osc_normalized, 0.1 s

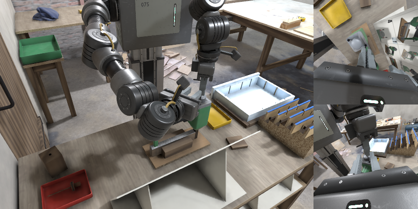R 609 -45 308, -61 78 -17, 79 62 0, 24. L 565 14 275, 0 0 -100, 86 -51 0, 3. Base. Camera 1093 -322 687, -75 25 -61, 31 95 1

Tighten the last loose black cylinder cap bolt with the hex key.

[0.000, 0.000, 0.000, 0.000, 0.000, 0.000, 0.56, 0.001, 0.004, 0.003, -0.003, -0.003, 0.349, 1.00, 0.000, 0.000, 0.000]
